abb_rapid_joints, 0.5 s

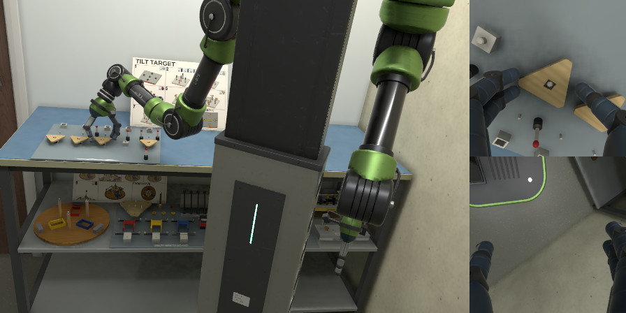R joints 0 -47 123 0 -104 0, 128 -220 758, 21 0 -98, 98 0 21, 126, tips 0 -75 146, 12 74 147, -12 74 147. L joints 70 17 89 -40 -96 -108, 183 715 885, 0 -1 -100, -87 50 0, 64, tips 0 41 145, 12 -40 147, -12 -40 147. Torso joints 653. Base. Camera -960 -183 1509, 86 28 -42, 36 -93 12
T_ROB_R: MoveAbsJ [-0.2,-47.4,122.9,0.0,-103.6,0.0], vmax, fine, tool0;
T_ROB_R: g_MoveTo 126.1;
T_ROB_R: Set_thumb [0.0,-74.9,145.6];
T_ROB_R: Set_index [11.5,73.7,146.7];
T_ROB_R: Set_middle [-11.5,73.7,146.7];
T_ROB_L: MoveAbsJ [70.3,17.5,89.0,-39.6,-96.4,-108.5], vmax, fine, tool0;
T_ROB_L: g_MoveTo 64.2;
T_ROB_L: Set_thumb [0.0,41.1,145.0];
T_ROB_L: Set_index [11.5,-40.2,146.5];
T_ROB_L: Set_middle [-11.5,-40.3,146.7];
Set_torso [652.8];
Set_base [0.0,0.0,0.0];

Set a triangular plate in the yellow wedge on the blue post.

T_ROB_R: Set_index [11.5,73.6,146.8];
T_ROB_R: Set_middle [-11.5,73.6,146.8];
T_ROB_L: MoveAbsJ [70.3,17.2,88.5,-39.5,-95.7,-107.9], vmax, fine, tool0;
T_ROB_L: g_MoveTo 54.4;
T_ROB_L: Set_thumb [0.0,36.6,146.0];
T_ROB_L: Set_index [11.5,-35.6,146.5];
T_ROB_L: Set_middle [-11.5,-35.8,146.7];
Set_base [0.1,-0.1,0.0];
